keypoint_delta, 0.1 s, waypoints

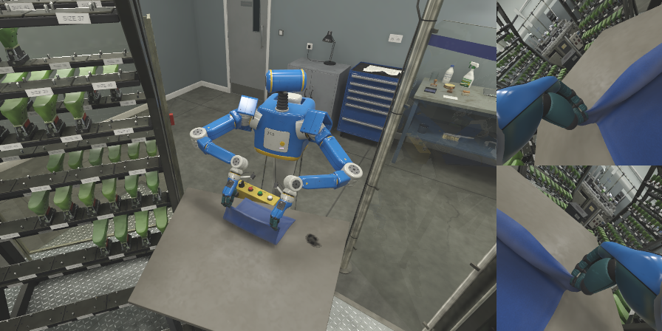R -100 1003 1022, -5 100 -9, -53 -10 -84, 1, tips 16 40 123, 21 56 125, 4 56 124. L 125 1003 877, -5 99 -8, 54 10 84, 0, tips 15 -40 123, 21 -56 125, 4 -55 124. Base. Camera 1116, 0 59 81, 100 0 0

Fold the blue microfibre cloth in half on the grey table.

R559513585479496466485492474t501508497i499494497m500498499 L560513584477496468483492476t501491497i499508497m500502499 B500500500
